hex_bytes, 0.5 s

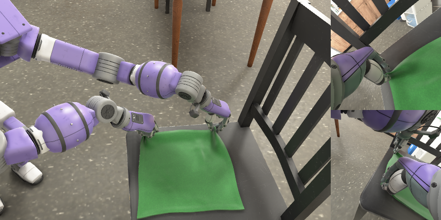R -53 738 630, 6 98 21, 99 -9 12, 0, tips 16 42 122, 23 55 124, 6 56 124, -10 43 56. L 191 738 657, 1 100 4, -99 2 -12, 1, tips 15 -36 124, 24 -52 125, 6 -53 125, -10 -42 56. Camera 1221, 2 70 71, 100 -2 0

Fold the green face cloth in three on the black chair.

C0F7EA8905F1BC6874FFF7EE7A382B80982A81B8058228258008008003E77CF7D9832665832FFF8008008007FA80F8007FF8107F9800800800
